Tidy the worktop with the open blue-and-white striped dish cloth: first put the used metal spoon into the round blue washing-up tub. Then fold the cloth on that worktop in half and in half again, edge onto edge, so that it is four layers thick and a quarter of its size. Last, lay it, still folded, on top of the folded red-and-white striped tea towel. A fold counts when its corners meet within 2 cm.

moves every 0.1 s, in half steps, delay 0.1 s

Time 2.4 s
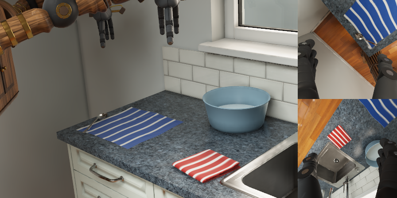C519 R507574603500600500503500600126t500425645i523574647m500574647r477574647e433545572 L444601723500600500497500400126t500576645i523426647m500426647r477426647e364564748

hold
L498500499
L499502497
R498498499 L501504491496500499500
L500508486493500500500e503498499
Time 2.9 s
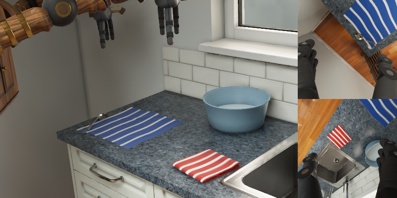C519 R507574603500600500503500600126t500425645i523574647m500574647r477574647e432544572 L444601723500600500497500400126t500576645i523426647m500426647r477426647e364564748

L500510478490500500500e500496500
L501514474487502501500e503500499
L500516468484500502500e503502499
L501518462482500502500e500502500
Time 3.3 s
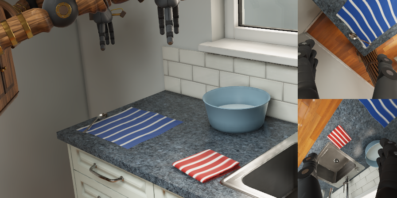C519 R507574603500600500503500600126t500425645i523574647m500574647r477574647e432545572 L444604718499600491497491400126t500576645i523426647m500426647r477426647e365564748

L500520457479500503500e500502500
L500520450476498503500e497502501
L499520444473496504500e497504501
L499518441471494504500e500506500
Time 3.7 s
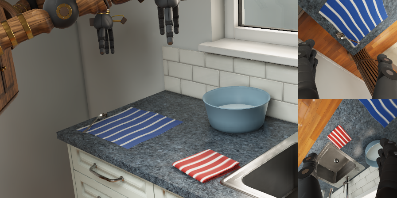C519 R507574603500600500503500600126t500425645i523574647m500574647r477574647e433546572 L444609707497597474498474403126t500576645i523426647m500426647r477426647e365565748

L498518438469492506500e499506502
L498516436467490506500e502506501
L500514432464488507500e500506500
L501510431463484509500e500508500
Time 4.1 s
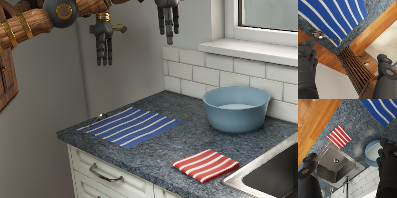C519 R507574603500600500503500600126t500425645i523574647m500574647r477574647e433546572 L443613692495587452507452413126t500576645i523426647m500426647r477426647e365566748

L500506432462482513500e500508500
L502502433461478515500e503508499
L508500435460474516500e500508500
L511498440458470520500e500508500
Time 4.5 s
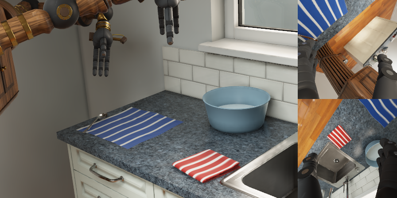C519 R507574603500600500503500600126t500425645i523574647m500574647r477574647e433546572 L444614677496569428525431432126t500576645i523426647m500426647r477426647e365567748

L516498448458466522500e503508499
L521498454460462526500e500508500
L527502463462460528500e498510499
L532506474464456531500e500510500
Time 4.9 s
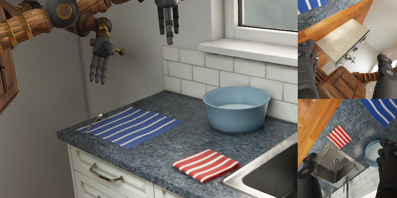C519 R507574603500600500503500600126t500425645i523574647m500574647r477574647e433546572 L448613665508544411553422467126t500576645i523426647m500426647r477426647e365568748

L538512482465452537500e494510501
L543518493466448540500e497510501
L545526504469446542500e496510499
L546534514471444546500e494510501
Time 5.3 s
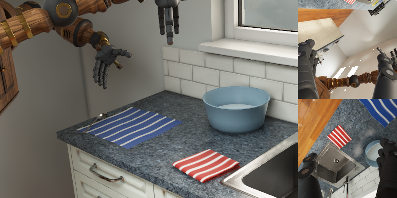C519 R507574602500600500503500600126t500425645i523574647m500574647r477574647e432545572 L457616662533526409578439511126t500576645i523426647m500426647r477426647e365570748

L546540524473442547500e493512500
R498498499 L545544533475440548500e493512500
R500500500 L540544537478442548500e502496501
L534540540479444546500e503494499
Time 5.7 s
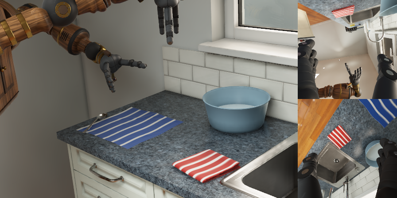C519 R507574602500600500503500600126t500425645i523574647m500574647r477574647e432545572 L468625669561526425579476557126t500576645i523426647m500426647r477426647e364573748

L528536538477446545500e494508501
L520530535477448545500e481536499
L515526534476450542500e482536498
L509524533478452540500e489524498
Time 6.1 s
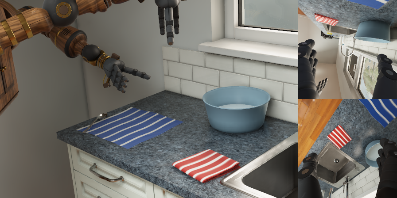C519 R508574603500600500503500600126t500425645i523574647m500574647r477574647e432545572 L474633678576540448552513585126t500576645i523426647m500426647r477426647e362575748

L501522530479452539500e496518499
L495520525479454539500e494518498
L488518518477456538500e495520497
L480520515480458537500e497520498
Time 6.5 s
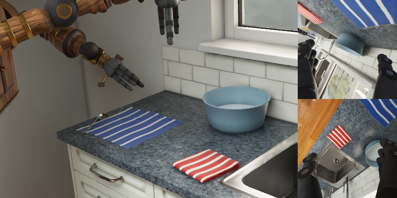C519 R507575602500600500503500600126t500425645i523574647m500574647r477574647e433546572 L474639685576556468511538592126t500576645i523426647m500426647r477426647e360580747

L473520511480460537500e496520495
L467518506481462538500e496518495
Re500502500 L460516502484466538500e498518496
L455516499485468536500e498516496
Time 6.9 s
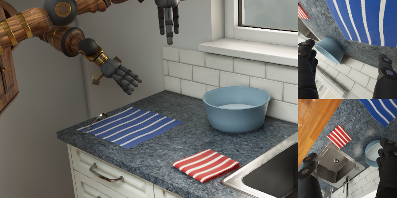C519 R507574603500600500503500600126t500425645i523574647m500574647r477574647e432545572 L467644687566573480471549582126t500576645i523426647m500426647r477426647e360585746

L452514496485470536500e502516497
L450512495488472535500e501518496
L448508491489474534500e502518497
L446504490492476533500
